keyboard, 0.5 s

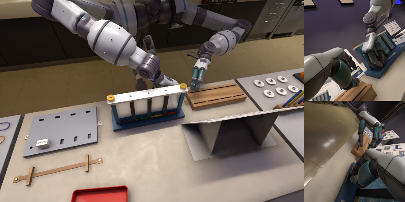R 98 641 531, -1 98 -18, 97 5 23, 3, tips 21 45 152, 30 66 153, 5 72 154. L 241 592 585, -21 73 -65, 22 68 70, 31, tips 21 -32 153, 30 -83 155, 6 -84 155. Camera 669, 2 78 63, 100 -2 0

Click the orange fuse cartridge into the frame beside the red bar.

R> r1 w1 x3 thumb 1 -5 3 index 0 1 1 middle 0 5 3
